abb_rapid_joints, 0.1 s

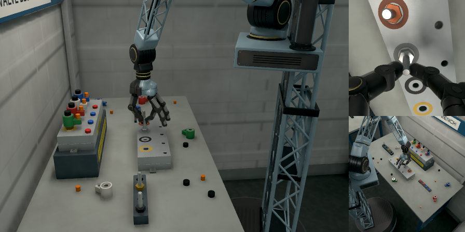R joints -55 57 -36 122 79 30 136, 533 213 125, 0 0 -100, -100 -1 0, 6, tips 0 -17 175, 30 94 176, 0 13 177, -30 94 176. Torso joints 767. Base. Camera 123 1445 684, 20 -90 -39, -97 -23 1
MoveAbsJ [-55.4,57.5,-36.0,122.1,79.2,30.3,135.8], vmax, fine, tool0;
g_MoveTo 6.1;
Set_thumb [0.0,-16.8,175.3];
Set_index [30.3,94.1,176.2];
Set_middle [0.0,12.6,177.3];
Set_ring [-30.3,94.0,176.2];
Set_torso [767.5];
Set_base [0.0,0.0,0.0];

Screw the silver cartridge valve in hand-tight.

MoveAbsJ [-55.3,57.6,-35.9,122.0,79.3,30.3,135.7], vmax, fine, tool0;
g_MoveTo 0.0;
Set_thumb [0.0,-15.8,175.3];
Set_index [30.3,93.9,176.0];
Set_middle [0.0,11.6,177.3];
Set_ring [-30.3,93.9,176.0];
Set_base [0.1,0.0,0.0];
